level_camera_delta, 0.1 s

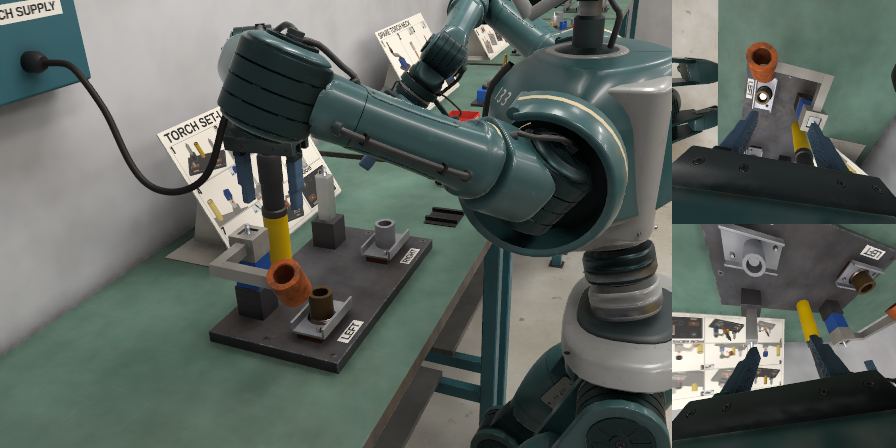R 26 374 1076, -64 76 -1, 1 0 -100, 69. L -117 358 871, 0 100 0, -90 0 44, 70. Base. Camera 1460, -3 42 91, 100 7 0

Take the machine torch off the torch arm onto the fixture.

R500500500 L493504504 B500500500
